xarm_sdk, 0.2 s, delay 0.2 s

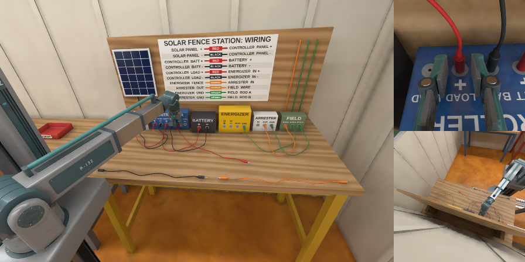R 325 748 60, 0 37 -93, -100 0 0, 28. Base. Camera 596 -264 673, -13 83 -54, 99 12 -5
arm.set_servo_cartesian([325.2, 747.9, 60.3, -179.9, 21.8, -89.8])
arm.set_gripper_position(244)
base.move(0.0, 0.0, 0.0)

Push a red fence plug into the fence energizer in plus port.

arm.set_servo_cartesian([333.3, 727.6, 89.6, -179.9, 21.8, -97.0])
